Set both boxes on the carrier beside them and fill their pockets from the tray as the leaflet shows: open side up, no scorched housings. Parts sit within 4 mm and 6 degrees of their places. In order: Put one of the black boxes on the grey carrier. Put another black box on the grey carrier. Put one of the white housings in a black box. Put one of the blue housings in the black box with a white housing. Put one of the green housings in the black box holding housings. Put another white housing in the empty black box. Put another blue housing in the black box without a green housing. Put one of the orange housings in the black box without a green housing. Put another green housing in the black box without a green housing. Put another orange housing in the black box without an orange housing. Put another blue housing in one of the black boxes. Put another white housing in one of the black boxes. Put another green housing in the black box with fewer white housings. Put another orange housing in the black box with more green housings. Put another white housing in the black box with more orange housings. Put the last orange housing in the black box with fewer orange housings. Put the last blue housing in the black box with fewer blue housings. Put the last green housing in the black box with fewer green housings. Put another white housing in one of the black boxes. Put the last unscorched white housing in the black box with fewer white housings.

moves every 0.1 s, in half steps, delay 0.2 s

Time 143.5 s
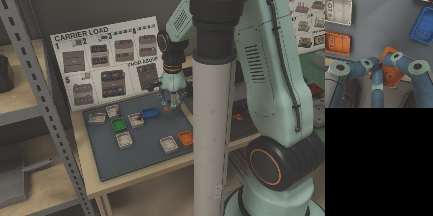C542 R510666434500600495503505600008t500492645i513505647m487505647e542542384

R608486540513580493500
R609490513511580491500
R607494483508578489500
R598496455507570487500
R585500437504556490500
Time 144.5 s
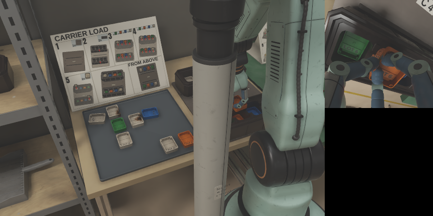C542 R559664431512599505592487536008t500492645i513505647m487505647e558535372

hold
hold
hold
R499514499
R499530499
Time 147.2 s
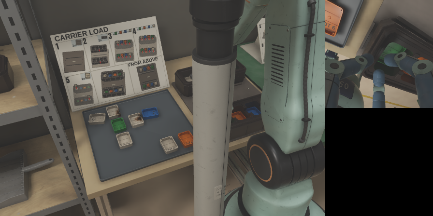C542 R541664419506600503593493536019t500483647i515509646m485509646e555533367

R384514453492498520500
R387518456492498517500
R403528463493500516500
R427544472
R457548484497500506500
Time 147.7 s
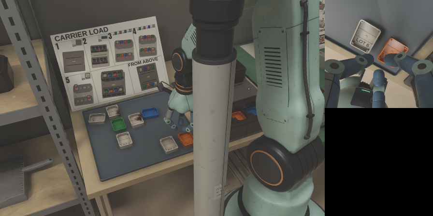C542 R510668407491600496592510538019t500483647i515509646m485509646e548535369

R481538493
R494524497
R500510500
hold
hold
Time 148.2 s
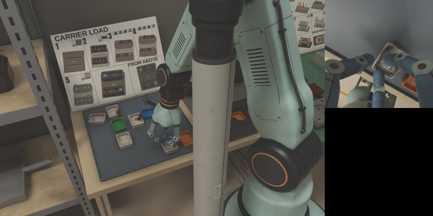C542 R499678403487599494592514538019t500483647i515509646m485509646e539540377

R500516500t500499500i501500500m499500500
R501532501
R501534501
R500524500
R501512499
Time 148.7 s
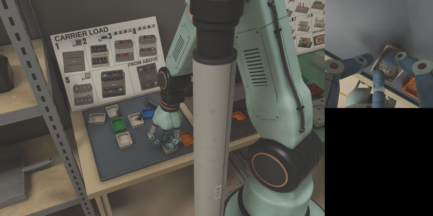C542 R499681403486599494592515538020t500482647i515509646m484509646e536542379

Rm499501501
Ri502501501
Rm497502502
Rt500505500i498499501m501499502
Rm502499501
Rt500505500i497498501m503498501
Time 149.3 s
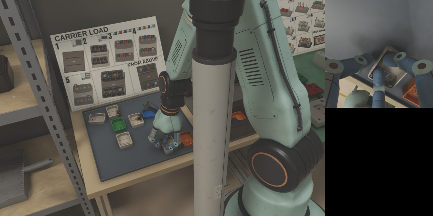C542 R499684403486599494592515537018t500482647i514508646m487508646e535543381

Rt500505500i501501500m499500500
Rt500505500
Rt500504498i493497497m506496497
Rt500512493i482490490m517490490
Rt500519487i473484481m527484481
Rt500522485i470483477m530484477
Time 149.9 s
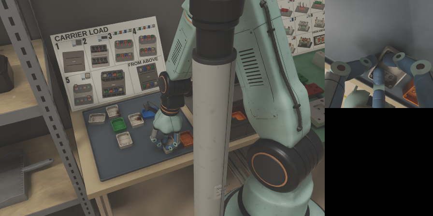C542 R499684403486599494592515538012t500489647i514508647m488508647e535543381

Rt500521486i470484478
R500500500t500520487i470486478
R499490501
R499476501
R500468500
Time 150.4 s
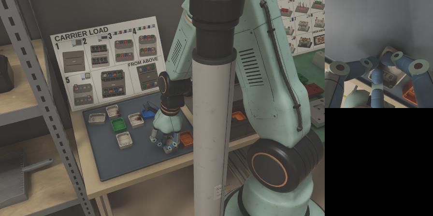C542 R500684403487599494592514538009t500491645i514504646m488504646e535543381

R500470500
R500482500
hold
hold
hold
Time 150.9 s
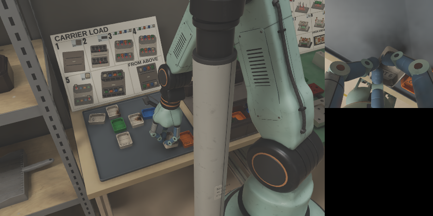C542 R500678403486599494591515538008t500492644i514504646m488504646e539540377

R500484500t500516490i473488481m527487481
R504464504t500514492i475489484m525489484
R516440521501500499500t500512493i477490485m523489485
R529426545503500497500i478491486m522490486
R550446572503500494500t500511494i479491487m521491487
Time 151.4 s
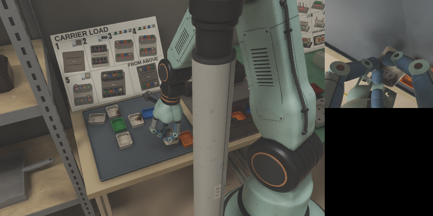C542 R500674404486599494591515538008t500492644i514504646m488504647e541538374

R564480592503502491500i479491488m520491487
R570496603501502490500t500510494i480492488m520491488
R570500600504500490500
R574500596505500489500i480492489
R580502590505502489500t500510495m519492489
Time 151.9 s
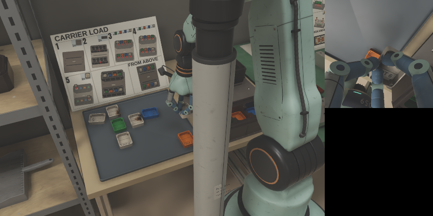C542 R515663426492600496592509537008t500491645i514505647m488504647e548537374

R588504579504502490500
R602506570504500490500
R609506560505500489500
R612504554505500489500
R613500550505502489500
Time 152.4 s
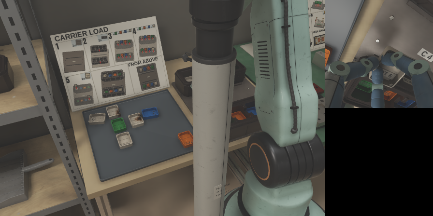C542 R540663447500600500593500537008t500491645i514505647m488505647e552541385

R618498541504502490500
R622502514504500490500
R621504486505500489500
R608502451504500490500
R595502427503500491500
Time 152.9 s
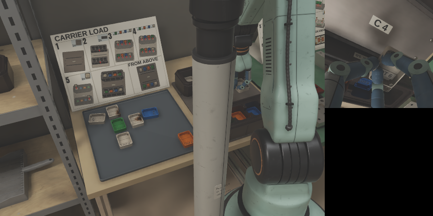C542 R571663456508600503593491536008t500491645i514505647m488505647e560543390

R576506429
R558512442
R536516465
R518516484
R506512494
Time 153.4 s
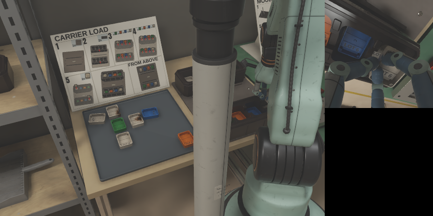C542 R591665441512599505592487536008t500491645i514505647m488505647e567538382

hold
hold
hold
R501514501
R500528503
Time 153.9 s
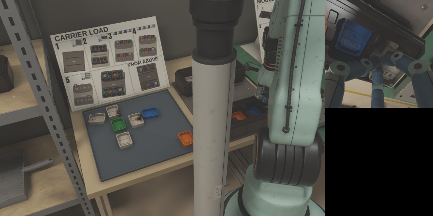C542 R593667439513599505592486535008t500491645i514505647m488505647e567539382

R499530501
R499522501
hold
R500502500
hold
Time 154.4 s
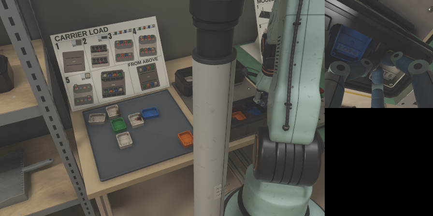C542 R593673439513599505592486536008t500491645i514505647m488505647e568541387

hold
Rt500509495i481492489
Rt500505496i486495492m514495492
Rt500497500i494500497m505500497
Rt500492502i501504500m498504500
Rt500492502m497504500
Ri502504500m497505500
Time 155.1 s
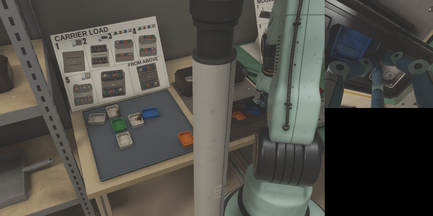C542 R593673439513599505592486536009t500490645i514505647m488504647e568541387

R500498500m498502500
R500484500i501501500
R494468497
R464458485i500499500
R430460475499500501500
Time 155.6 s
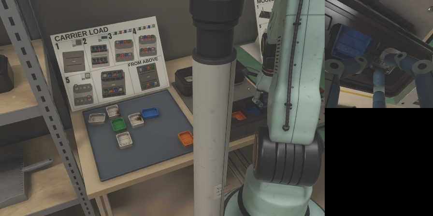C542 R593671440513599505592486536020t500482647i515509647m485509646e568541386

R404474467496500507500
R390492459496500513500t500501500
R384502456495498514500
R382504453493498516500
R377506452492498517500
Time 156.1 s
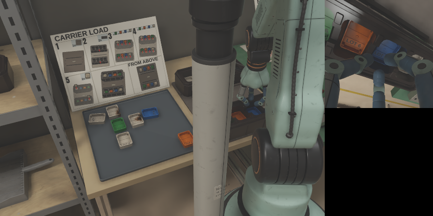C542 R574664432509600504593490536020t500482647i515508647m485509646e561535374

R380506452493500516500
R379504453493500516500
R377506455493498519500
R379512456493498519500
R387522456493498516500
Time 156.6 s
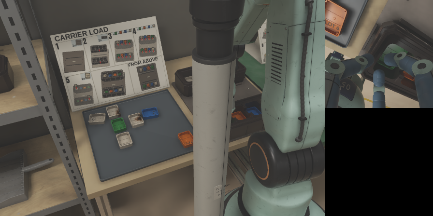C542 R541665420497600499593503537019t500483647i515508647m485509646e556534368

R417540465
R449556476497500506500
R476552488
R494534497
R500516500
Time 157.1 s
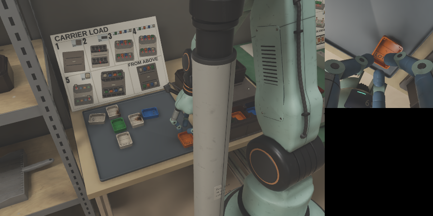C542 R516673410488599494592513538019t500483647i515508647m485509646e548537374

hold
hold
hold
R501500501
Rt500498500i501501500
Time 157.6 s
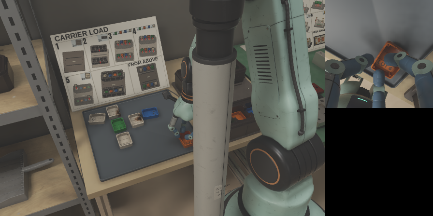C542 R515678409487599494591515538019t500483647i515508646m485509646e545539378

R500508500
R499516499
R497524500
R499528499
R499524499
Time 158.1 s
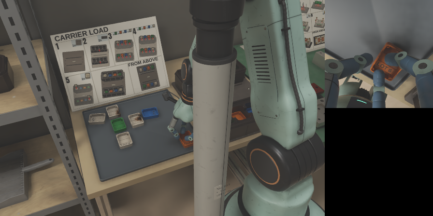C542 R515680409487599494591515538021t500481647i516509647m485509646e545540379

R499516499
R500506500
Rm498500501
Rm498501501
Rm497501501
Rt500505500i497499501m502498501
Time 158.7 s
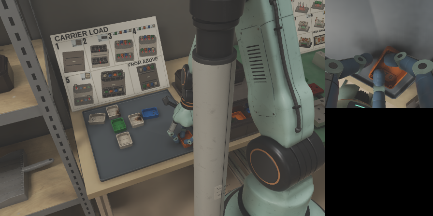C542 R515684409487599494591515538019t500481647i515509646m486509646e542542383

Rm503498501
Rt500505500i497498501
Rt500505500m505497500
Rt500505500i500500499m501500500
Rt500505500m500500499
Rt500505497i491495496m509496495
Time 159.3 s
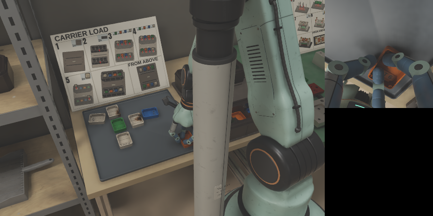C542 R515684409487599494591515538012t500488647i513507648m488506648e542542383

R500502500t500512492i480489489m519489488
Rt500519487i471484480m529484479
Rt500521486i469484477m531484477
Rt500520487
hold
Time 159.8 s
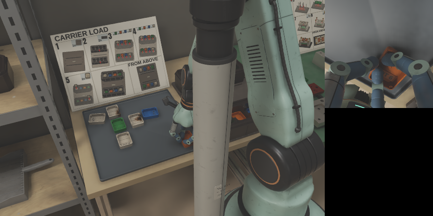C542 R515684409487599494591514538009t500491645i513505647m487505647e542542384

R500500500
R499490501
R499478501
R499470501
R500470500
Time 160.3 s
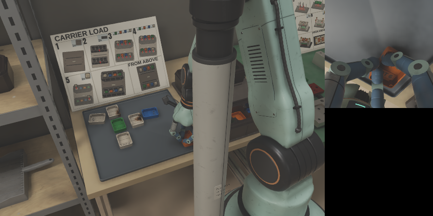C542 R515683409487599494591514538008t500492645i513505647m488504647e543542383

R500480500
hold
hold
hold
R499484501t500517489i471486479m529486479
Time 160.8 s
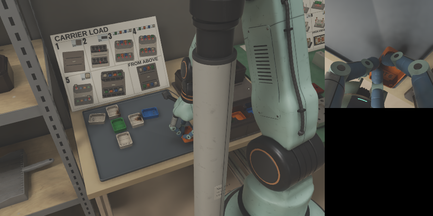C542 R515678409487599494591515538008t500492645i513505647m488504647e545539378

R502464507t500515491i473487482m527487482
R509440525501500499500t500514492i475489484m525489484
R518430551501500496500t500513493i477489486m524489485
R529450583503502491500t500512493i478490486m523490486
R536480610504502490500i478490487m522490486
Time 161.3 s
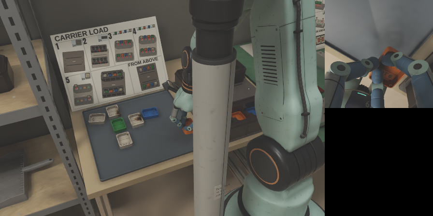C542 R516668413487599495592514538008t500492645i513505647m488504647e549536373

R544494619504500487500t500511493i479491487
R553498615504500487500t500511494m521491487
R565498606507502487500i480491488
R574498602507502487500m520491488
R580500596505500489500
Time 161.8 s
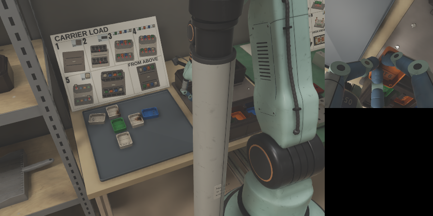C542 R529663442496600498593504537008t500492645i513505647m488504647e550540382

R581502597505500489500t500511494
R572502602507502487500
R558502608507502487500
R535504617505500489500
R517506618504500490500
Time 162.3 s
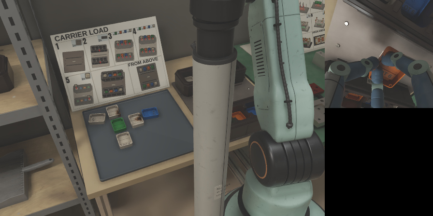C542 R549662469507600502593493536008t500491645i513505647m488504647e554547396

R508510605504500493500
R502514582
R500520550
R499522524
R500514508t500508495i483493490m517493490
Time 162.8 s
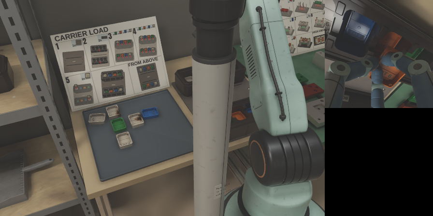C542 R553664495513599504593487535008t500491645i513505647m488504647e554564413

Rt500506497i485494492m515494492
hold
hold
R499514501
R496528502
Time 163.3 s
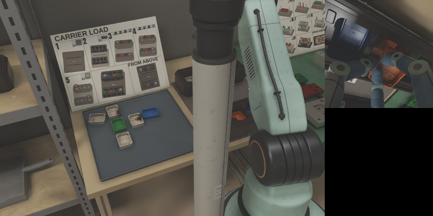C542 R554666497513599505593486535009t500491645i513505647m488504647e554567416

R496532502
R499526501
R500512500
hold
R500500500
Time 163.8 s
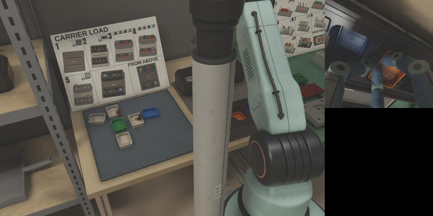C542 R553673497513599505592486536009t500491646i513505647m488504647e553570418

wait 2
Rt500503497i489497494m511497494
Rt500497500i496501498m503501498
Rt500493501i501503499m498504499
Rt500493502i502504500m497505500
hold
